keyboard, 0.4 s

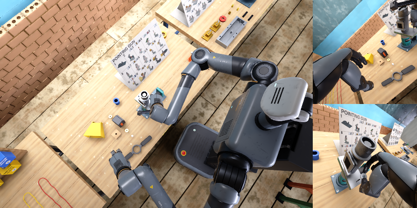R -22 1082 327, -12 99 -2, 8 2 100, 6, tips 17 29 108, 25 58 109, 6 44 65, -14 42 58. L -159 969 13, 0 100 0, 67 0 -74, 54, tips 17 -12 123, 27 -82 125, 6 -82 125, -13 -41 67. Base. Camera 1302, 0 96 29, 100 0 0

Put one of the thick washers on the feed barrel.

R> f23 w1 x6 L> x1
